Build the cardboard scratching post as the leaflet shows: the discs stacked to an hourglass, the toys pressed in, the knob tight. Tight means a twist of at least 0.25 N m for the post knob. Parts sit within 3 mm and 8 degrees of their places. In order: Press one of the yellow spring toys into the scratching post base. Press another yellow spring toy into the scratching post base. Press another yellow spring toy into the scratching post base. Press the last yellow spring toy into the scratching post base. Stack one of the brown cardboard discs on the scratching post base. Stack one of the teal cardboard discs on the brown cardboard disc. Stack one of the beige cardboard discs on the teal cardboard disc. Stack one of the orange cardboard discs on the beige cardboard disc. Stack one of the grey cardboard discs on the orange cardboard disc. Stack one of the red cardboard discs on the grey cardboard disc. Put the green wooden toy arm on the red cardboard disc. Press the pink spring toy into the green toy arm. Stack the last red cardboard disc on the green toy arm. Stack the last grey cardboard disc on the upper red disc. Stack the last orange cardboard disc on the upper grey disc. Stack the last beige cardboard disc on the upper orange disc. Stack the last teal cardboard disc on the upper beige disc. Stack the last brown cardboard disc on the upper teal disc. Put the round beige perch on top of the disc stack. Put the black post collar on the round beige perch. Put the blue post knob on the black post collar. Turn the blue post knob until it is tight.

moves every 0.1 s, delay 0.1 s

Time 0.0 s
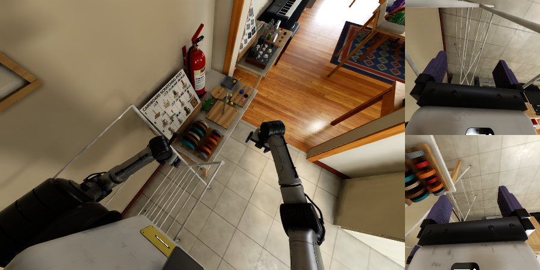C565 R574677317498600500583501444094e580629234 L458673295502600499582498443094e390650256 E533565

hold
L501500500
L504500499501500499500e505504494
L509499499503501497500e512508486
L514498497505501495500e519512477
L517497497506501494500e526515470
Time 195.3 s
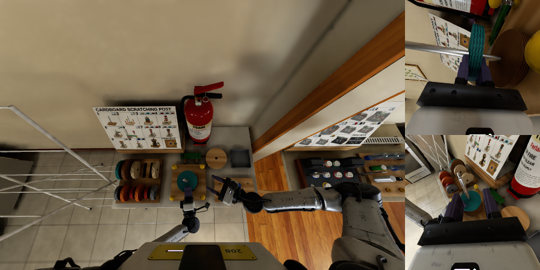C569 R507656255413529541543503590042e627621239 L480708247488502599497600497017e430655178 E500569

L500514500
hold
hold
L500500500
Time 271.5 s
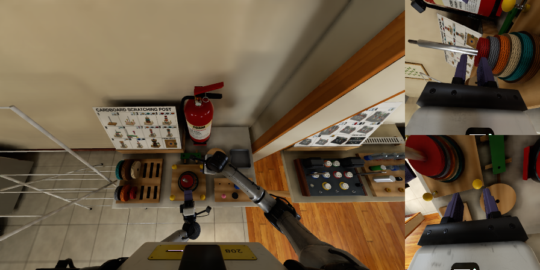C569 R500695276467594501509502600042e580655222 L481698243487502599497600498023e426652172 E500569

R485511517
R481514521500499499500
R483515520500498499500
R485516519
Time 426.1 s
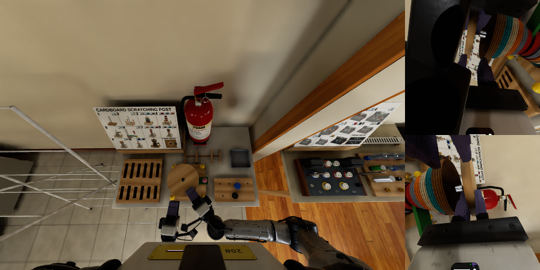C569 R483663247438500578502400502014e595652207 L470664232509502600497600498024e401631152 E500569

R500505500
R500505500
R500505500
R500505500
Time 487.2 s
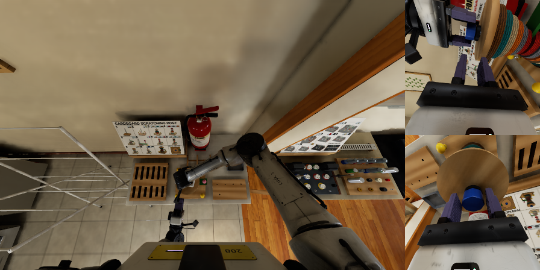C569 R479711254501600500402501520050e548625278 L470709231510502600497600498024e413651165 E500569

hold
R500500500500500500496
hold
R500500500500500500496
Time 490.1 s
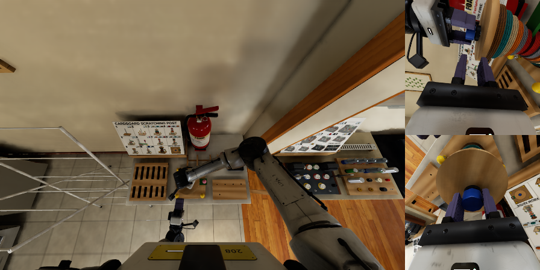C569 R478711254502600500415501552039e550629275 L470709231510502600497600498024e413651165 E500569

R500500500500516500500
R500500500500516500500
R500500500500516500500
R500500500500515500500
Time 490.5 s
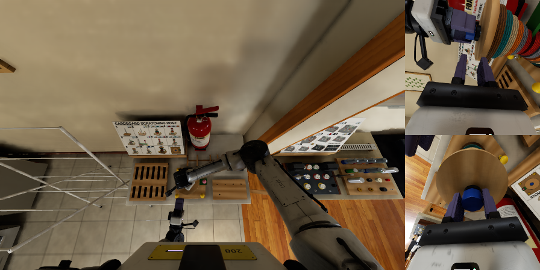C569 R478711254501600499430501571039e552632273 L470709231510502600497600498024e413651165 E500569

R500500500500515500500
R499500500500516500500
R499500500500516500500
R499500500500515500500
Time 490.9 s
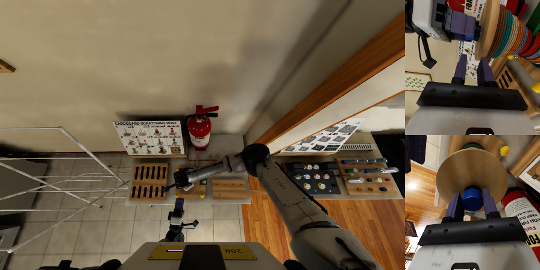C569 R478711254501600499448501586039e554635270 L470709231510502600497600498024e413651165 E500569

R500500500500515500500
R500500500500516500500
R500500500500512500500
hold
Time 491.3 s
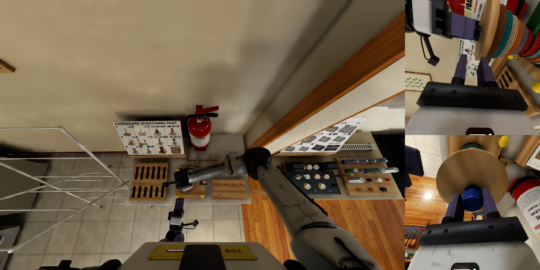C569 R478711255501600499467501594039e556638268 L470709231510502600497600498024e413651165 E500569

hold
R500500500499503500500
R500500500500516500500
R500500500500529500500
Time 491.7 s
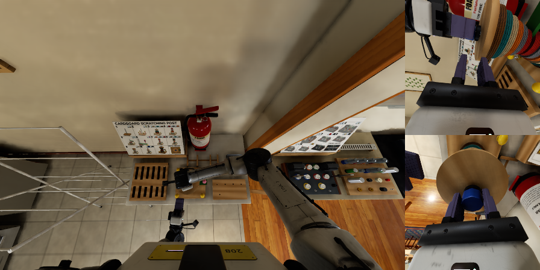C569 R478711255501600499477501597039e556639267 L470709231510502600497600498024e413651165 E500569

R500500500499535500500
R500500500500536500500
R500500500500536500500
R500500500499536500500
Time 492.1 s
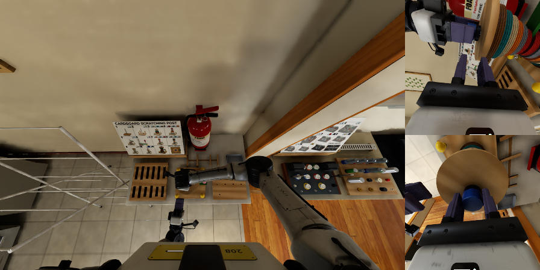C569 R477711255500600498530502595039e559645259 L470709231510502600497600498024e413651165 E500569

R500500500500537500500
R500500500500537500500
R499499500499536500500
R499499500500536500500
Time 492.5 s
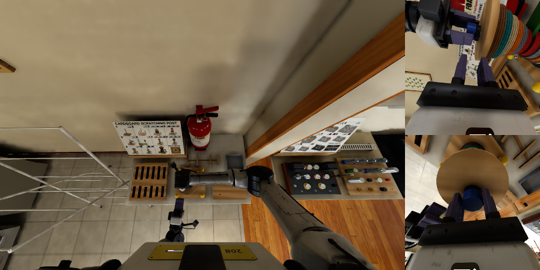C569 R478711256500600498575502566039e559651251 L470709231510502600497600498024e413651165 E500569

R499499500500536500500
R499499500500536500500
R500500500500536500500
R500500500500536500500
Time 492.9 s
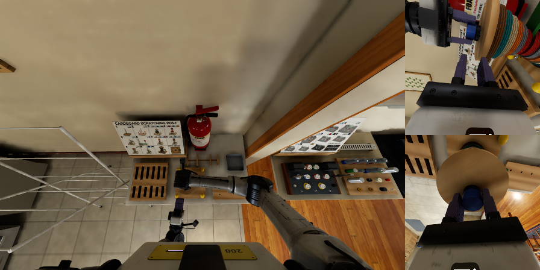C569 R478711256499600498598502518039e559656241 L470709231510502600497600498024e413651165 E500569

R500499500500536500500
R500499500500536500500
R500499500500536500500
R500499501500537500500
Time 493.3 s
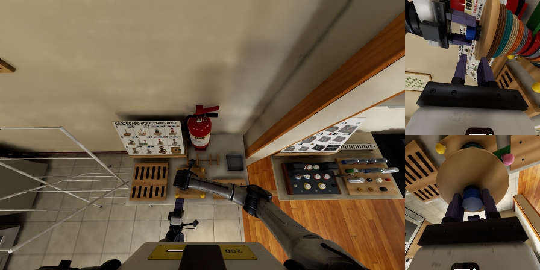C569 R479711256498600499594502465039e557660231 L470709231510502600497600498024e413651165 E500569

R500499501500537500500
R500499501500536500500
R500499501500536500500
R500499501500536500500
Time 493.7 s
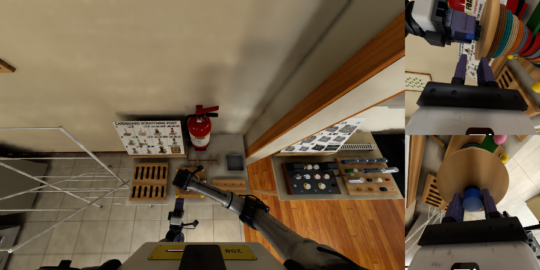C569 R479711256498600500562502421039e552662220 L470709231510502600497600498024e413651165 E500569

R500500501500536500500
R500500501500536500500
R500500501499536500500
R500500501499536500500
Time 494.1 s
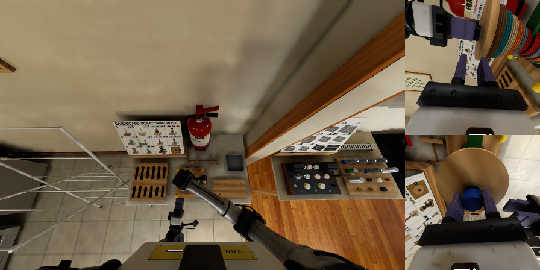C569 R480711256499600501512501401039e546663209 L470709230510502600497600498024e413651165 E500569

R500500501500534499500
R500500500500521499500
R500499500500508500500
hold
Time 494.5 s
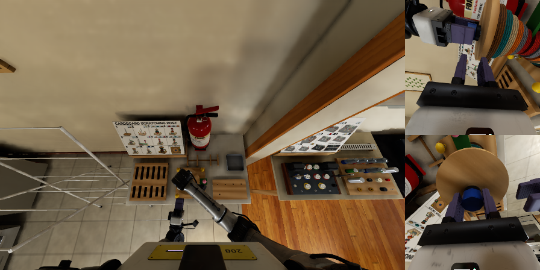C569 R480711255499600501480501402039e541663203 L470709231510502600497600498024e413651165 E500569

hold
R500500500500500500521
hold
hold
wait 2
